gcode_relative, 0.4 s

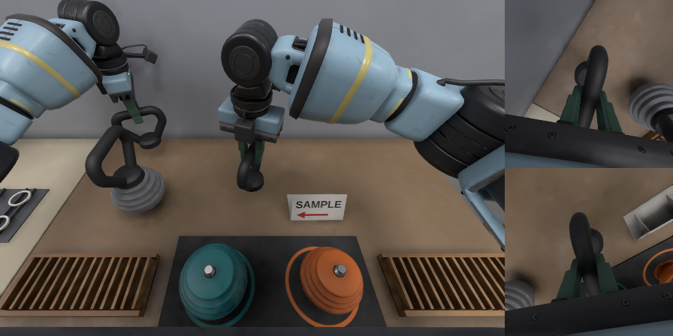R 514 3 931, -1 0 -100, -34 -94 0, 22. L 664 310 931, -1 1 -100, -92 -40 0, 22. Base. Head 0 50. Camera 210 0 1252, 64 0 -77, 0 -100 0

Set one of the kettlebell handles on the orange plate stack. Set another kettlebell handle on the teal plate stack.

T1 G91 G1 X3.9 Y-10.9 Z84.8 A-0.1 B0.1 C9.2 S0.4
T2 G91 G1 X-10.1 Y-17.5 Z86.8 A0.0 B0.0 C0.0 S0.0
